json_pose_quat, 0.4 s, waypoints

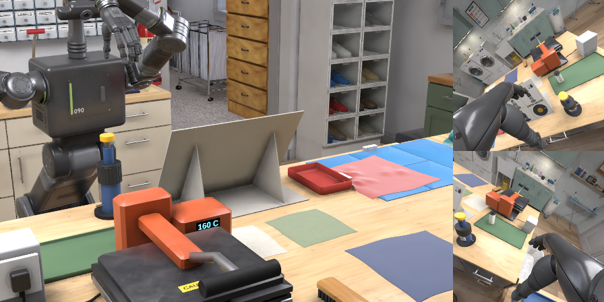R 330 -458 1231, 3 17 -98, 98 -18 -1, 96, tips 15 -12 123, 21 106 124, 4 106 125, -13 107 122, -28 104 102. L 429 -75 1264, 1 0 -100, -100 0 -1, 96, tips 15 12 123, 21 -106 124, 4 -106 125, -13 -107 122, -28 -104 102. Base. Camera 1957 -902 1539, -74 59 -31, 62 78 0
{"right": {"position": [0.330, -0.458, 1.231], "rotation": [0.058, -0.766, -0.637, -0.066], "gripper": 0.096, "thumb": [0.015, -0.012, 0.123], "index": [0.021, 0.106, 0.124], "middle": [0.004, 0.106, 0.125], "ring": [-0.013, 0.107, 0.122], "little": [-0.028, 0.104, 0.102]}, "left": {"position": [0.429, -0.075, 1.264], "rotation": [0.002, -0.707, 0.707, -0.001], "gripper": 0.096, "thumb": [0.015, 0.012, 0.123], "index": [0.021, -0.106, 0.124], "middle": [0.004, -0.106, 0.125], "ring": [-0.013, -0.107, 0.122], "little": [-0.028, -0.104, 0.102]}, "base": [0.000, 0.000, 0.000]}

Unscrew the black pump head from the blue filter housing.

{"right": {"position": [0.380, -0.442, 1.155], "rotation": [0.145, -0.804, -0.560, -0.137]}, "left": {"position": [0.430, -0.075, 1.264], "rotation": [0.000, -0.707, 0.707, 0.001]}}
